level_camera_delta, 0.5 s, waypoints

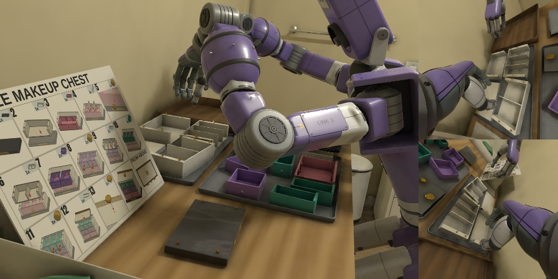R 22 256 1318, -25 96 13, -46 0 -89, 37, tips 15 21 124, 21 73 125, 4 73 125, -12 74 122. L -26 235 1032, -12 99 -4, 39 1 -92, 38, tips 15 -20 124, 21 -73 125, 4 -73 125, -12 -74 122. Base. Camera 426, 3 32 95, 100 -9 0

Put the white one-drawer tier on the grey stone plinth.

R417553519497485494501t500500500i500500500m500500500r500500500 L413567625499569508500t500500500i500500500m500500500r500500500 B500500500
